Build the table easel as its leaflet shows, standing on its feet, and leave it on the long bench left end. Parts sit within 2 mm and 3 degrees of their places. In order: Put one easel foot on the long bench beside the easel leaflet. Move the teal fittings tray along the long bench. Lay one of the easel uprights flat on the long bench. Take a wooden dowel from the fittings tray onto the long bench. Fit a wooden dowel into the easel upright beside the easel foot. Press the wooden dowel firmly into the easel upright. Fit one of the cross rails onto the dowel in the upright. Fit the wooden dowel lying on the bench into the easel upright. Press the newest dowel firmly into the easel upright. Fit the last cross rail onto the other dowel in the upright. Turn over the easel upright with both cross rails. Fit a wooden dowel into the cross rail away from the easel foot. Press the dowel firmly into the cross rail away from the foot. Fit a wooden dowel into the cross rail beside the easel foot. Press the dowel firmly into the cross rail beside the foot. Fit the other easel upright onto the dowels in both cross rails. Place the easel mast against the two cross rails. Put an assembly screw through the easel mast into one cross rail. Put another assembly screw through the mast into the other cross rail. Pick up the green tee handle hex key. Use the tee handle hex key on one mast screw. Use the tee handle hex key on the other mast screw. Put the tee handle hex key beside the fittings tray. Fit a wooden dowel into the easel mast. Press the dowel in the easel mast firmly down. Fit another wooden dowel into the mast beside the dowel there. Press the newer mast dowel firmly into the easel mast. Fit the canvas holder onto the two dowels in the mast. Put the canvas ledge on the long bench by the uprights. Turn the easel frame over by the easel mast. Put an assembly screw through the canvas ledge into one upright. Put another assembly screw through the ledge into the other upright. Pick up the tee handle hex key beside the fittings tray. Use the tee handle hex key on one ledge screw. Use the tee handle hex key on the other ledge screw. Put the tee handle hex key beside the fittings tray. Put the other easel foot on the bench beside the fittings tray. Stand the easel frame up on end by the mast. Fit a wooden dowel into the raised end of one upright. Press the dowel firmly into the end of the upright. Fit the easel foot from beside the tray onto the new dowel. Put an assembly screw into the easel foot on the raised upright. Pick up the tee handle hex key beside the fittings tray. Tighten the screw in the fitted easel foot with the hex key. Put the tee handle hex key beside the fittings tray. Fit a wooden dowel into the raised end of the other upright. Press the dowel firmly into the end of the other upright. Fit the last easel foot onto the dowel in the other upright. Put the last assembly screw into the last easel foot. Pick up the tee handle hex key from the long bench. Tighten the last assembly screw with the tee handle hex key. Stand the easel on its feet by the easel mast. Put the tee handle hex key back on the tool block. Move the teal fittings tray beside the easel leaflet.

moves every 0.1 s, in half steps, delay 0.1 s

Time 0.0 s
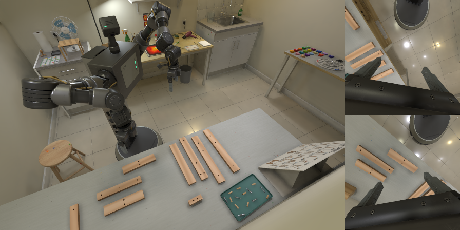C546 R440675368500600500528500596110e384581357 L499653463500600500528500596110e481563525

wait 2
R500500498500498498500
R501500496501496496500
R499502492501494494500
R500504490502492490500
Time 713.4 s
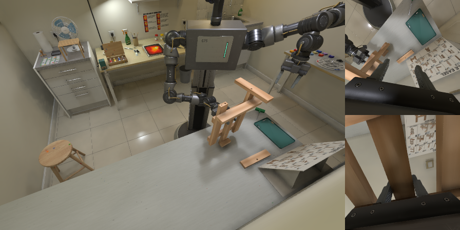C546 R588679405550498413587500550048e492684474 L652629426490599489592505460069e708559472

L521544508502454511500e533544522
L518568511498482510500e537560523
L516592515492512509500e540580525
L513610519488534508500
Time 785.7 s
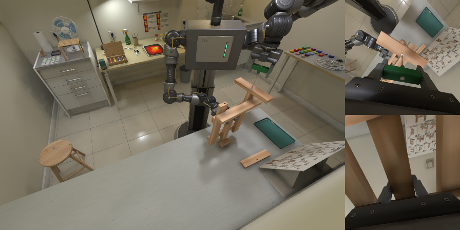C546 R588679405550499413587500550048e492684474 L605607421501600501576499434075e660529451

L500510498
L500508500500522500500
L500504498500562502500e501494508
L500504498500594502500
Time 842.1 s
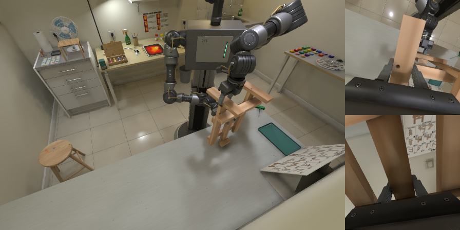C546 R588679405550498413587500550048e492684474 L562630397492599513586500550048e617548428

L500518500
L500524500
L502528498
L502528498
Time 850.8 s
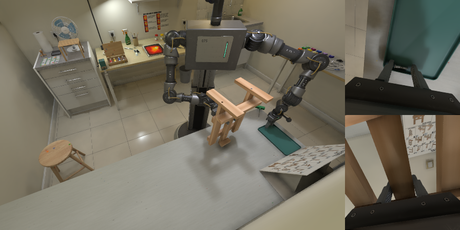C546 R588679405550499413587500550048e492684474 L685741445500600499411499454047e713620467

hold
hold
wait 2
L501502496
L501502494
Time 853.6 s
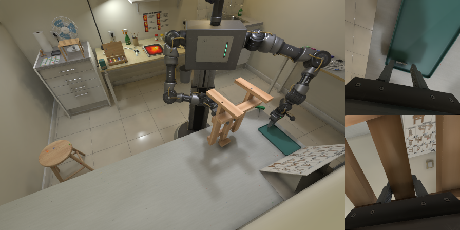C546 R588679405550499413587500550048e492684474 L687734443495600500419496442044e716616471

L499492504508424524500
L497494506508422526500
L498492502508424526500
L498492502510424526500
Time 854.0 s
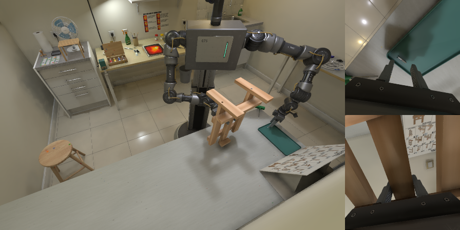C546 R588679405550499413587500550048e492684474 L686733444480598500453490412044e718615476

L502492500510422526500
L502494500508422526500
L502494500508426526500
L502502500506438521500
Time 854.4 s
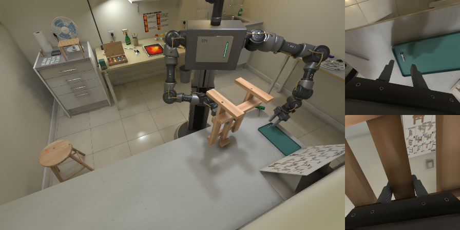C546 R588679405550499413587500550048e492684474 L686731444464593489513493401044e721613485

L502514498505452517500e500506502
L500526498504468511500
L501528496501482506500
L498520500
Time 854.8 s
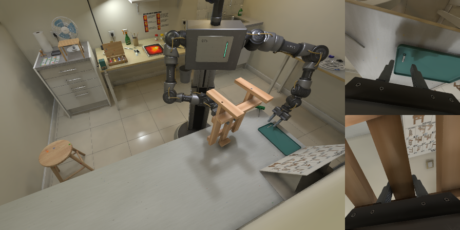C546 R588679405550499413587500550048e492684474 L686734444459589480542499409044e720615484

L500508500
hold
hold
hold
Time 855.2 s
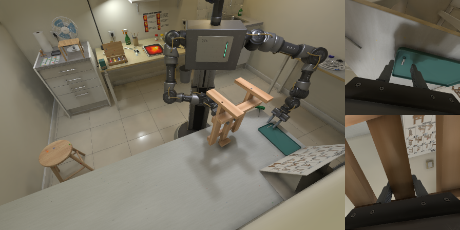C546 R588679405550499413587500550048e492684474 L686736444459589479544499410044e720616484

L500500498500496500470
L499500496500494500500
hold
hold
L500502500
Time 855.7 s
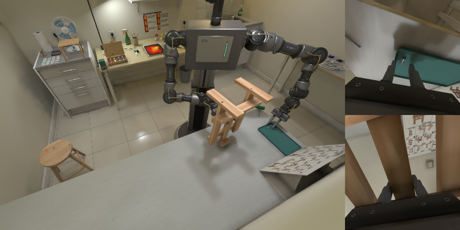C546 R588679405550499413587500550048e492684474 L686736443460589478546499411019e720616484

L500506500
L500514500
L500518498
L500516500
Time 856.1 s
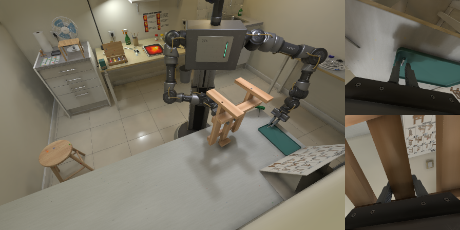C546 R588679405550499413587500550048e492684474 L686737443460589478546499411014e720617484

L500512500
hold
hold
hold
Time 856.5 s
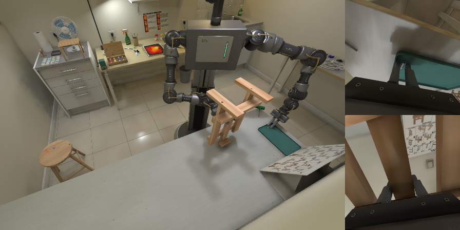C546 R588679405550499413587500550048e492684474 L686739443460589478546499411015e719619483

L500502500500500500486
hold
hold
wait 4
L501502496
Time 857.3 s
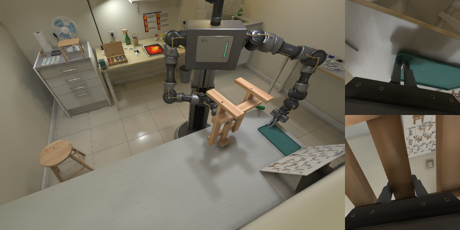C546 R588679405550499413587500550048e492684474 L686739444460589478546499411006e719619483

L501500496
L501490496
L502474498
L500448498496508499500
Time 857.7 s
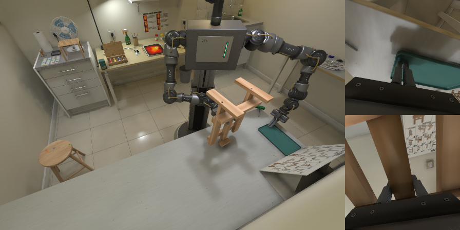C546 R588679405550499413587500550048e492684474 L687738443460589478546499411006e720617484

L499426496490520498500
L496404489478544496500
L493392484468564496500
L489384482458574495500
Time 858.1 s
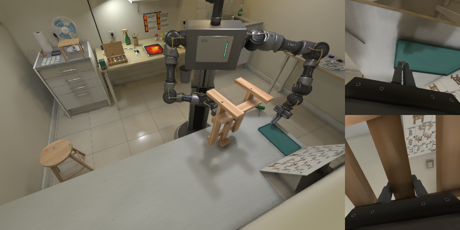C546 R588679405550499413587500550048e492684474 L686723442457588477527489405006e723607493

L487380483454578496500
L488382486452578494500
L488384486450578493500
L489382484448576493500e503476551
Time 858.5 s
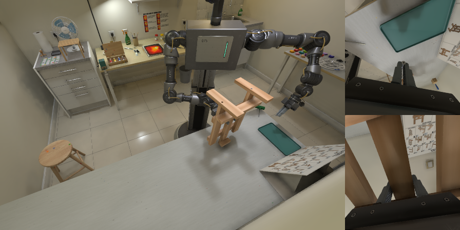C546 R588679405550498413587500550048e492684474 L684699439449582475476459412006e725598505

L491380484446574492500
L491378484443572492500
L488380488443572492500
L488378488441572491500
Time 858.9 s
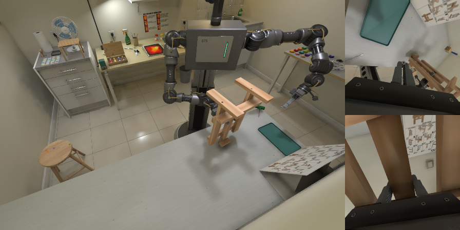C546 R588679405550499413587500550048e492684474 L683678437442577473441438448006e724595512

L492378486439570491500e498490524
L492382486439566491500e499494518
L493382484437564491500e498494510
L490382486435564490500e498492502
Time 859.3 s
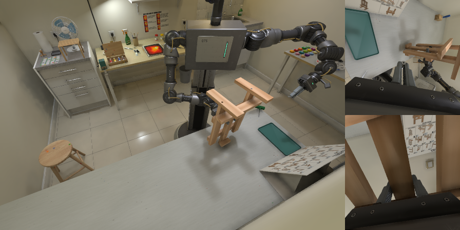C546 R588679405550498413587500550048e492684474 L681654435435570472425434509006e724592518

L492380486433564490500e501492496
L492376486429562489500e501496492
L493376484429560489500
L491378484429556489500
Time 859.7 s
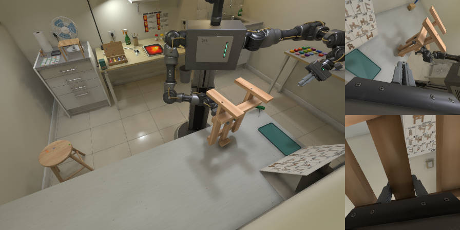C546 R588679405550498413587500550048e492684475 L679627432427562471440463571006e724591517

L491390484433550490500
L492428488454534494500
L495468493
hold
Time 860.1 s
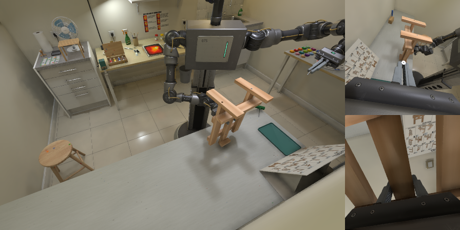C546 R588679405550498413587500550048e492684475 L678609430422555470463498593006e724590513

hold
hold
L483472491480512498500
L460446483464522496500
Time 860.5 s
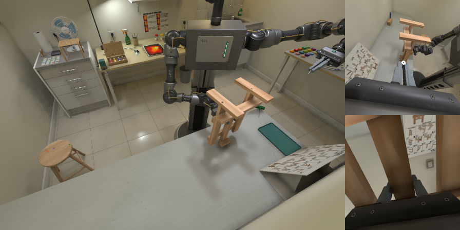C546 R588679405550498413587500550048e492684474 L678608430422555470464499593006e724590512

L431452476467520494500
L410476472482510499500
L392498467
L382508465501496504500
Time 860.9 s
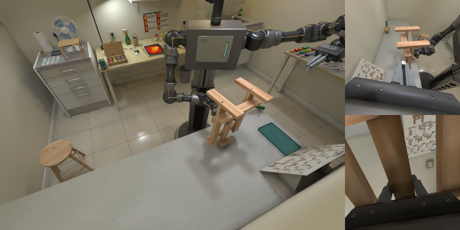C546 R588679405550498413587500550048e492684475 L663601425420551470475517595006e724592505

L377514462505492505500
L375514461505492505500
L376516464506492503500
L378518464506492503500
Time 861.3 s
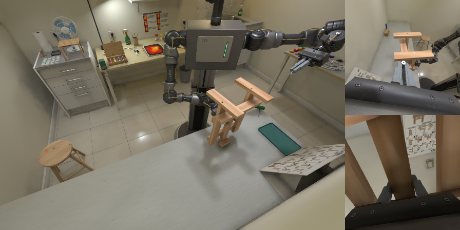C546 R588679405550498413587500550048e492684475 L642603419420551468472515595006e724595494

L378516464506492503500
L378516464505492505500e457516377
L378516466506492503500e443510374
L380518466506492503500e435506377
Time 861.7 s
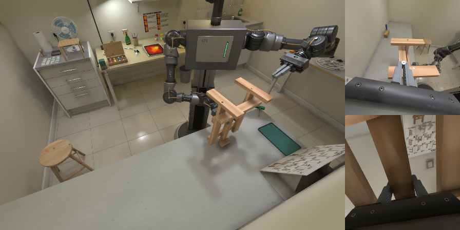C546 R588679405550498413587500550048e492683475 L615606411420550466466510594006e715599465

L378520464506492503500
L377516462506492503500
L377518460506492503500
L381516461506492503500
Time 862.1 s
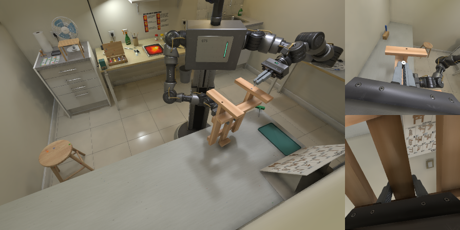C546 R588679405550498413587500550048e492684475 L594609405421550464462507592006e702600446

L382516465506492503500
L386518469506494503500
L405526475506494503500
L429534479
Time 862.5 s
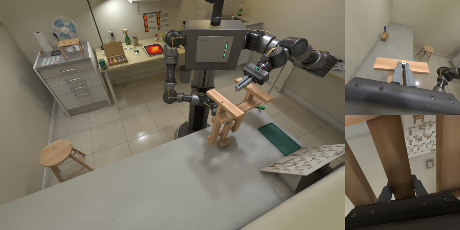C546 R588679405550498413587500550048e492684475 L568613397421550463458502591006e677602425

L460542487502496500500
L481544493
L494536497
L498524498e504512503
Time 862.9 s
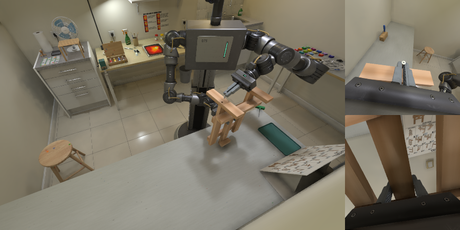C546 R588679405550498413587500550048e492684475 L561620395422550462457501590006e672606423

hold
hold
hold
L498504498502500498500
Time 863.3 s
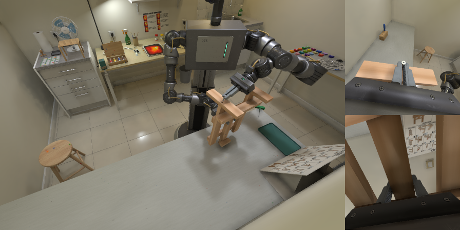C546 R588679405550498413587500550048e492684474 L560623395422550462456501590006e672608423

L497506495505500497500
L496510497
L498512500
L498514500500500498500
